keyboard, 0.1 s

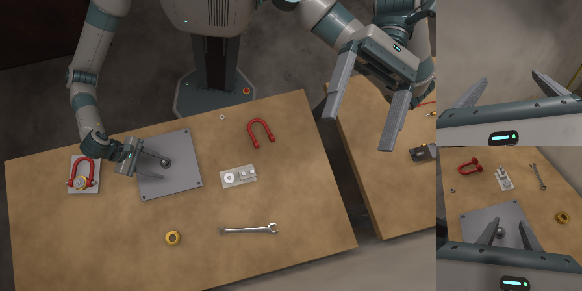R -210 1009 143, 65 75 -16, -25 0 -97, 57. L 244 458 131, -36 7 -93, -86 -40 30, 128. Camera 1976, 0 98 22, 100 0 0

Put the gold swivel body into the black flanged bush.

R> d2 s16 e4 z19
